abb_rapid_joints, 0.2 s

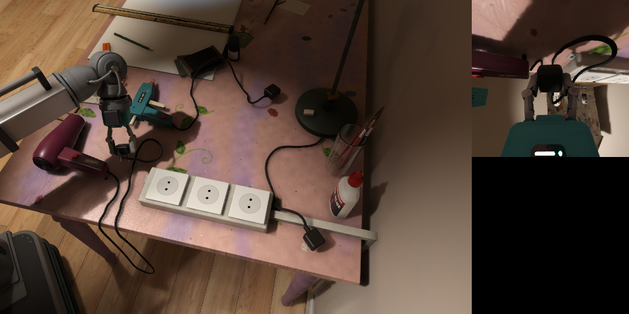R joints -101 121 121 -29 -111 123, 7 656 72, 51 -26 -82, 45 89 0, 35. Torso joints 492. Camera 538 642 761, -45 29 -85, 53 85 1
MoveAbsJ [-101.5,120.9,120.9,-29.0,-111.1,122.6], vmax, fine, tool0;
g_MoveTo 34.9;
Set_torso [491.7];

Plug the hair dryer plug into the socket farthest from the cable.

MoveAbsJ [-101.5,120.8,120.8,-29.0,-111.1,122.7], vmax, fine, tool0;
g_MoveTo 0.2;
Set_torso [519.4];
